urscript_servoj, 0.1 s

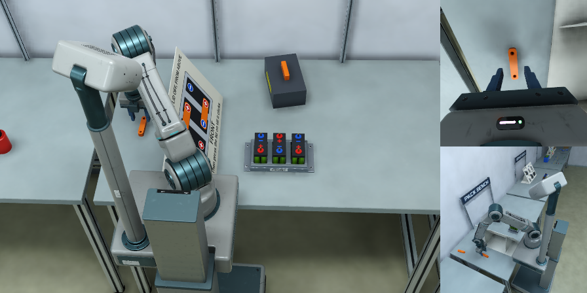R joints -36 43 -5 109 6 29 28, 470 256 56, 0 0 -100, -2 -100 0, 46. Torso joints 614. Base. Camera -894 -258 1660, 61 10 -79, 10 -99 -5
servoj([-0.6255, 0.7422, -0.0831, 1.9070, 0.1111, 0.4981, 0.4879])
rq_move(149)
set_torso([0.614])
set_base([0.000, 0.000, 0.0000])

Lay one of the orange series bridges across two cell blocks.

servoj([-0.6229, 0.7496, -0.0820, 1.9045, 0.1114, 0.4932, 0.4861])
rq_move(158)
set_base([0.000, 0.000, -0.0002])
